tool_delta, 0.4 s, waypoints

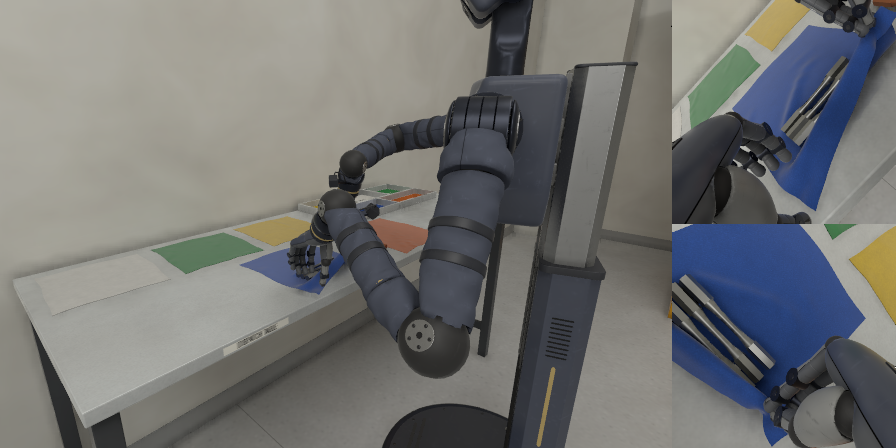R 29 353 992, 37 90 -21, -79 43 43, 0, tips 14 44 123, 24 47 125, 3 48 126, -10 43 56, -22 42 51. L -48 363 804, -4 100 6, 52 7 -85, 50, tips 15 -14 125, 21 -79 125, 4 -78 125, -13 -79 121, -27 -81 109. Base. Camera 1211, 0 29 96, 100 0 0

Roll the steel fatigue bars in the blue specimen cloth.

R497513497518500500500t502514494i498494497m501490495r500500500l501500500 L506509500500500500501t500500500i500500500m500499500r500499500l500499500 B500500500
